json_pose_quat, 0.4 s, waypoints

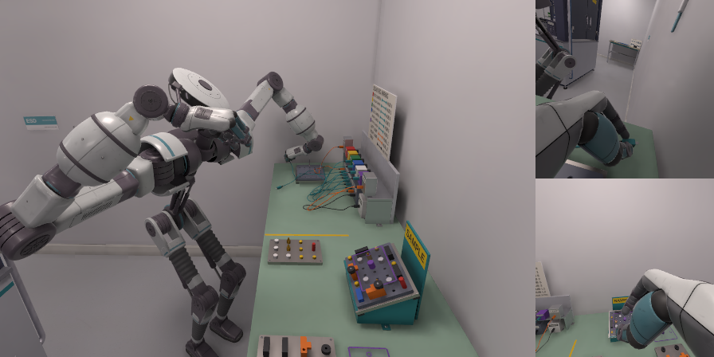R 495 -205 524, 11 62 -78, 96 15 25, 9, tips 21 37 153, 23 79 155, 9 54 92. L 14 820 65, -56 44 -70, 58 82 5, 0, tips 21 -42 153, 24 -71 155, 9 -55 79. Base. Camera 1070 -854 786, -55 74 -40, 81 58 -4
{"right": {"position": [0.495, -0.205, 0.524], "rotation": [0.157, -0.581, -0.742, -0.294], "gripper": 0.009, "thumb": [0.021, 0.037, 0.153], "index": [0.023, 0.079, 0.155], "middle": [0.009, 0.054, 0.092]}, "left": {"position": [0.014, 0.820, 0.065], "rotation": [0.360, -0.270, -0.882, -0.139], "gripper": 0.000, "thumb": [0.021, -0.042, 0.153], "index": [0.024, -0.071, 0.155], "middle": [0.009, -0.055, 0.079]}, "base": [0.000, 0.000, 0.000]}

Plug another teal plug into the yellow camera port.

{"right": {"thumb": [0.021, 0.036, 0.153]}, "left": {"position": [0.057, 0.846, 0.135], "rotation": [0.409, -0.343, -0.818, -0.216], "thumb": [0.023, -0.055, 0.150], "index": [0.026, -0.059, 0.151]}}
